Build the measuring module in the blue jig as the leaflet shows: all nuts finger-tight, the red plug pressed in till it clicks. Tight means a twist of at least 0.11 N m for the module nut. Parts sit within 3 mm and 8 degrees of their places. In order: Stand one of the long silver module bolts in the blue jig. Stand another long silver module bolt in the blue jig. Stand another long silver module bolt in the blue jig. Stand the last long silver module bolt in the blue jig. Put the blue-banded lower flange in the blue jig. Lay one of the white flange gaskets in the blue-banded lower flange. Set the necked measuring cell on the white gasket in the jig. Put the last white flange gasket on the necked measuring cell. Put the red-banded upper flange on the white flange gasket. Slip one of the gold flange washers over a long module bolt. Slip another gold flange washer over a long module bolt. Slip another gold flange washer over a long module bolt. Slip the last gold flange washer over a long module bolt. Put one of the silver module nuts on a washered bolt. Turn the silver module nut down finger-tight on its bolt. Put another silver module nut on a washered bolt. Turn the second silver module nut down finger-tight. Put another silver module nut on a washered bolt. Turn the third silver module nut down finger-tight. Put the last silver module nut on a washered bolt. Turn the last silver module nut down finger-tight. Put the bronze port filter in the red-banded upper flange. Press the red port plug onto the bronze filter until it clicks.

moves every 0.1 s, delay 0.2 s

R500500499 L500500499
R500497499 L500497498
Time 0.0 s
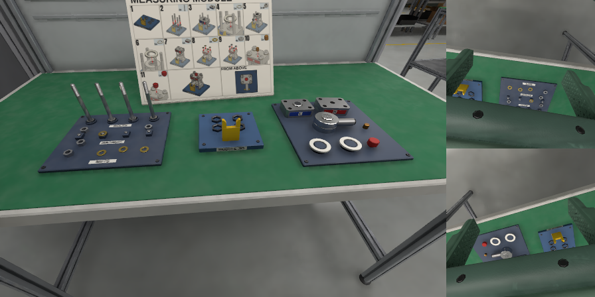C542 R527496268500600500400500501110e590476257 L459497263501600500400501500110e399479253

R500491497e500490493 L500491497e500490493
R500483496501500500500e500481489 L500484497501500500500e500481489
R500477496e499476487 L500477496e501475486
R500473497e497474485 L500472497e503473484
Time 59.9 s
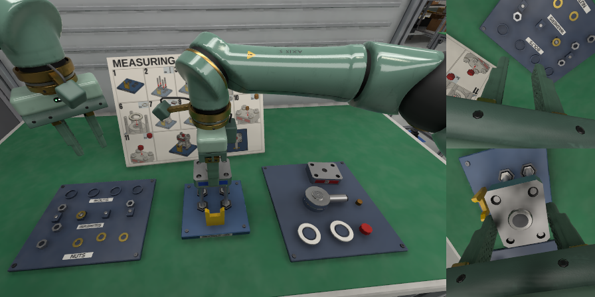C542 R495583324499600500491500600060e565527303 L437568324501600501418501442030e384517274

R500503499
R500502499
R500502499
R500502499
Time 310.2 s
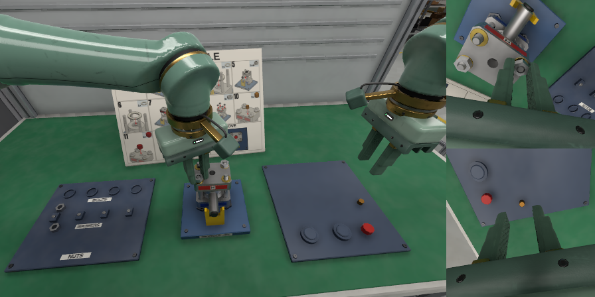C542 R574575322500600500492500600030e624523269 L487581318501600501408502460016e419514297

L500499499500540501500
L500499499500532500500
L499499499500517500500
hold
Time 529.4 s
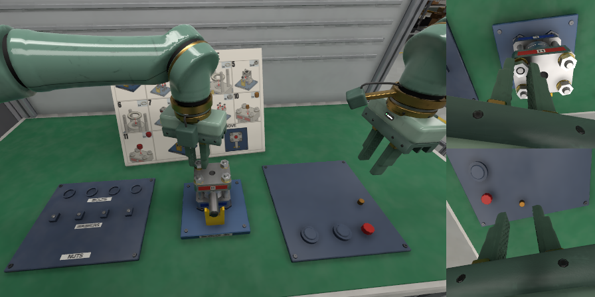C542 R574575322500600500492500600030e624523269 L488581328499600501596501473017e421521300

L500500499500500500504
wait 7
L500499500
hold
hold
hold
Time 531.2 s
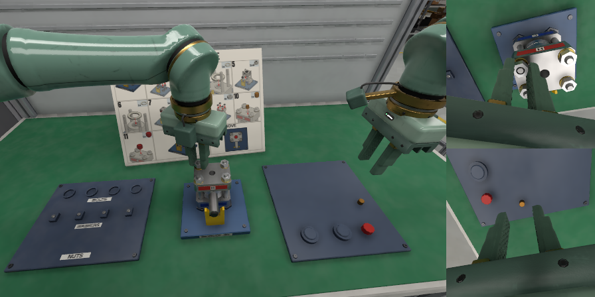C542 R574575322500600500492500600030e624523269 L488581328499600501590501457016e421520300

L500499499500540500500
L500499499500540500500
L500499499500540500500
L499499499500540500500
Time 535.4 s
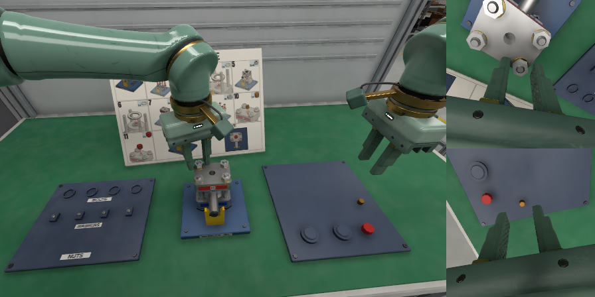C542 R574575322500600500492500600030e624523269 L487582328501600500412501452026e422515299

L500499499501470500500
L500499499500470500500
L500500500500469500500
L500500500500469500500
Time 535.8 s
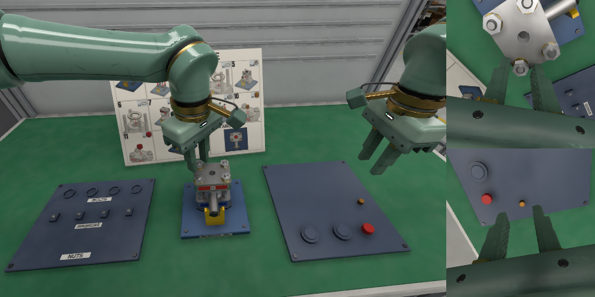C542 R574575322500600500492500600030e624523269 L487582328501600501442501418026e422515299

L500499499500469500500
L500499499500469500500
L500500499500469500500
L500500500500469500500
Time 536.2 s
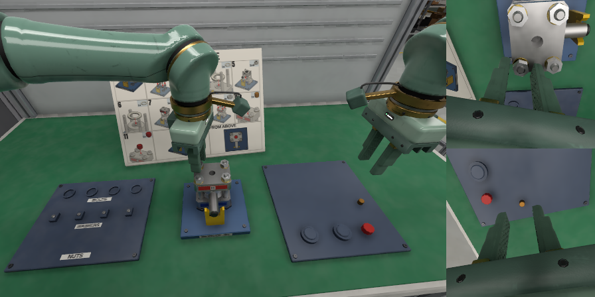C542 R574575322500600500492500600030e624523269 L487582327500600501485501401026e422516299

L500499500501469500500
L500499499501469500500
L500499499500469500500
L500500500500469500500
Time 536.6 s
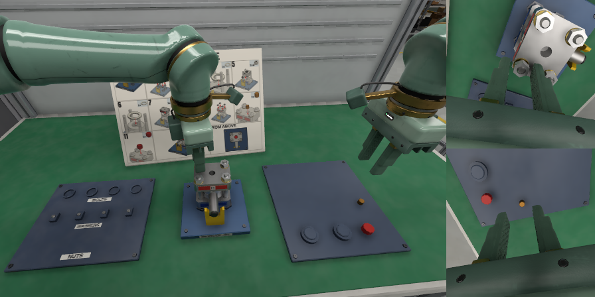C542 R574575322500600500492500600030e624523269 L487582327500600501532501405026e421517299

L500500499500469500500
L500500499500470500500
L500499499500470500500
L500499499500469500500
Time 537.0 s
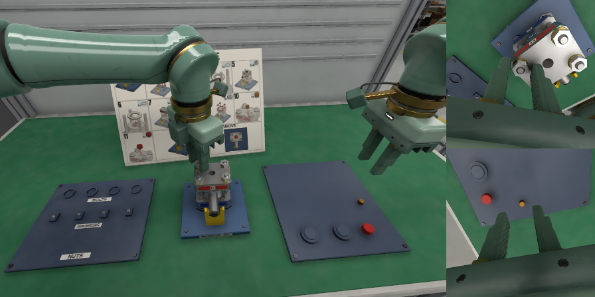C542 R574575322500600500492500600030e624523269 L488582327499600501571501429026e421519300

L500499499500469500500
L499500499500476500500
L499500500500488500500
hold
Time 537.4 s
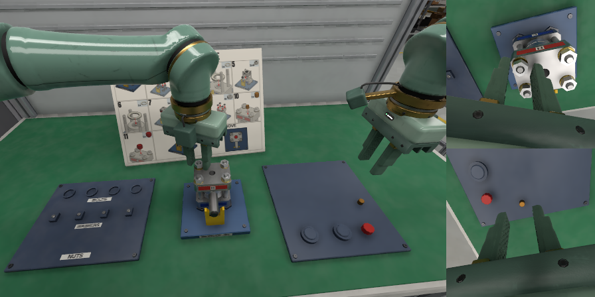C542 R574575322500600500492500600030e624523269 L488581327499600500594501467026e421520300

hold
hold
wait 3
L500499499500500500495
hold
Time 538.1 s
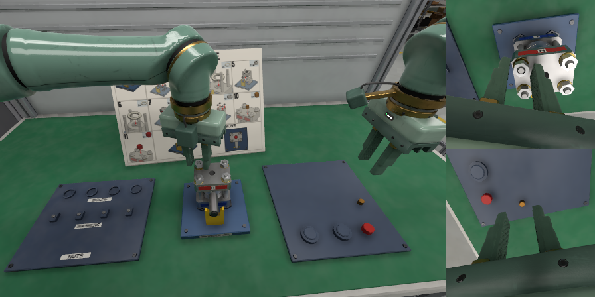C542 R574575322500600500492500600030e624523269 L488582328499600500596501473026e421520300

hold
L500500499500500500495
hold
L500500500500500500495
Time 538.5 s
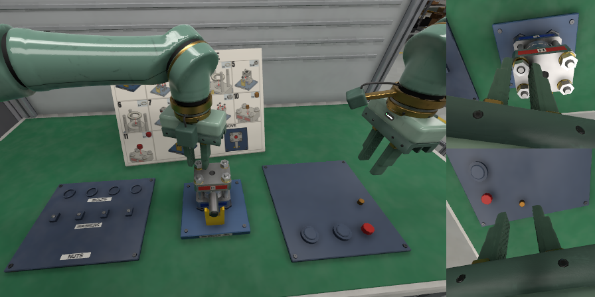C542 R574575322500600500492500600030e624523269 L488582327499600500596501473017e421520300

hold
L500500500500500500495
L500500499500500500504
hold
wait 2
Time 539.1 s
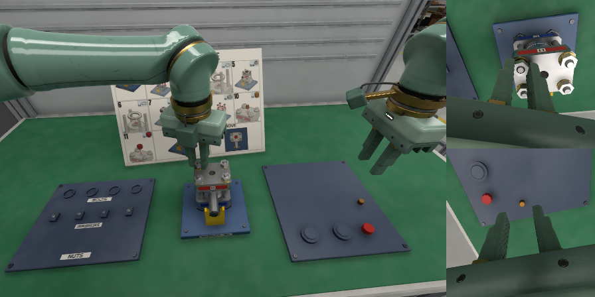C542 R574575322500600500492500600030e624523269 L488582327499600500596501473016e421520300

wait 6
L500499500
hold
hold
hold
hold
L500499499501509500500
L500500499501525500500
L500500500500536500500
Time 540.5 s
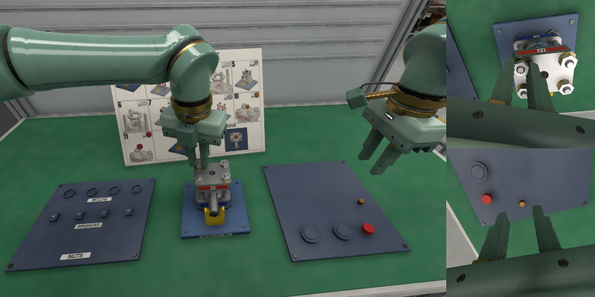C542 R574575322500600500492500600030e624523269 L488582327499600500596501473016e421520300

L500500500500539500500
L500500500500540500500
L499500500500540500500
L499500500500540500500
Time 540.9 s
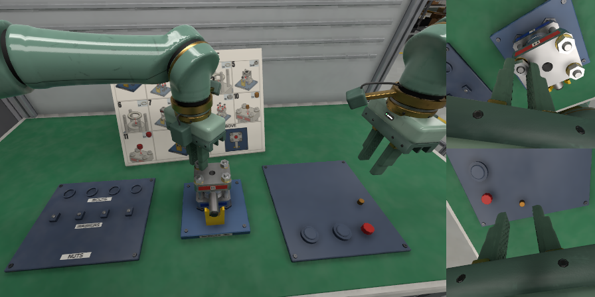C542 R574575322500600500492500600030e624523269 L488582327499600501574501433016e421519300

L500500499500540500500
L500500499500540500500
L500500500500540500500
L500500500500540500500
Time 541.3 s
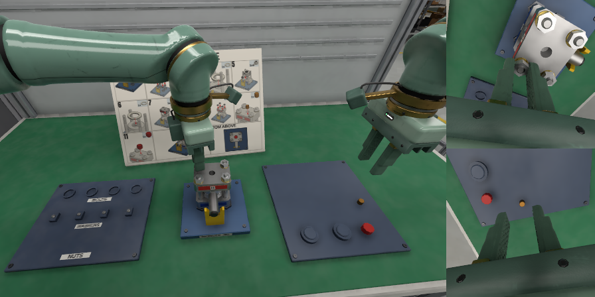C542 R574575322500600500492500600030e624523269 L487582327500600501523501403016e421517299

L500500499500540500500
L500500499500540499500
L500500500500540500500
L500500500500540500500
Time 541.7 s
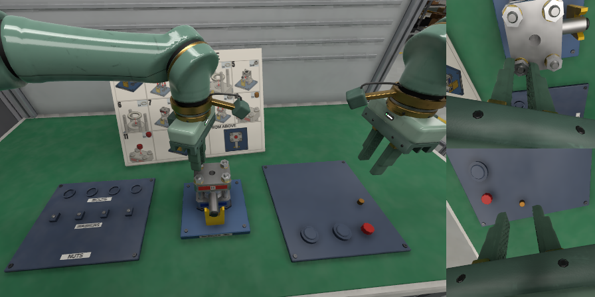C542 R574575322500600500492500600030e624523269 L487582328500600501464501407016e422516299

L500499499500540500500
L499499499500540500500
L500499500500540500500
L500499500500540500500
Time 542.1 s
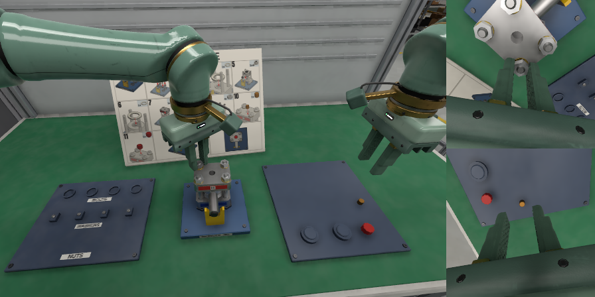C542 R574575322500600500492500600030e624523269 L487582328501600500418501443016e422515299

L500499499500540500500
L500499499500540500500
L500499499500531500500
L499499499500515500500
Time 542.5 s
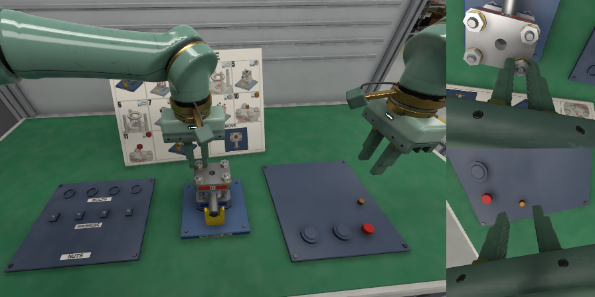C542 R574575322500600500492500600030e624523269 L487582328501600500400501500016e422514298

hold
hold
L500499499500500500514
L500499499500500500510
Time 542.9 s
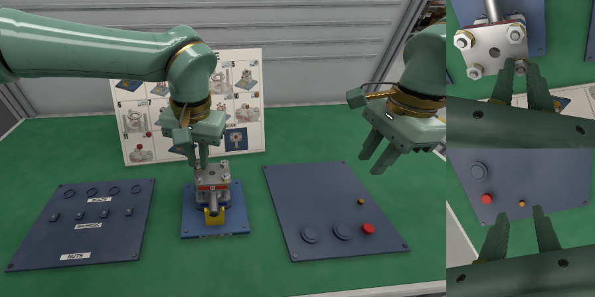C542 R574575322500600500492500600030e624523269 L487582328501600500404501528016e422513298

hold
hold
L500500500
hold
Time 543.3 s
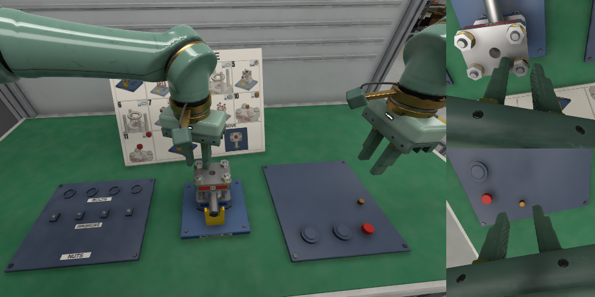C542 R574575322500600500492500600030e624523269 L487582328501600499404502528026e422513298

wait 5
L500499499500493500500
L500499499500481500500
L500500499500472500500
L500500500500469500500
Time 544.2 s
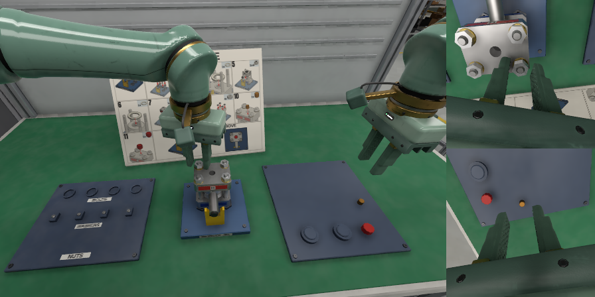C542 R574575322500600500492500600030e624523269 L487582328501600500402502520026e422513298

L499500500500469500500
L500499500500469500500
L500499499500469500500
L500500499500469500500
